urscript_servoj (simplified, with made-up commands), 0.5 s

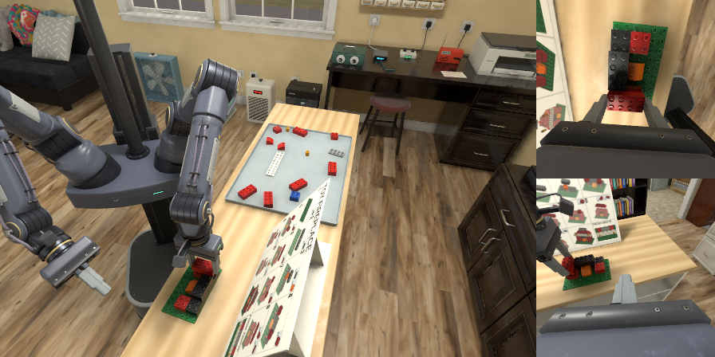R joints -19 41 -20 109 -66 -32 32, 578 -46 127, 61 59 -53, 69 -72 0, 0. L joints 3 46 11 87 -34 55 -9, 532 176 57, 0 0 -100, -58 -81 0, 63. Torso joints 530. Base. Camera 1012 210 765, -72 22 -66, 29 96 0
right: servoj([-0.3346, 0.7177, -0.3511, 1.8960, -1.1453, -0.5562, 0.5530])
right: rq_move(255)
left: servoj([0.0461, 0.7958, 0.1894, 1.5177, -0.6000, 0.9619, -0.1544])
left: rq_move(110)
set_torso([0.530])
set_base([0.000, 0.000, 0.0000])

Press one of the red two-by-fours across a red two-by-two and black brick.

right: rq_move(252)
left: servoj([0.0491, 0.8093, 0.1889, 1.5066, -0.6027, 0.9597, -0.1653])
left: rq_move(133)
set_base([0.000, 0.000, -0.0002])
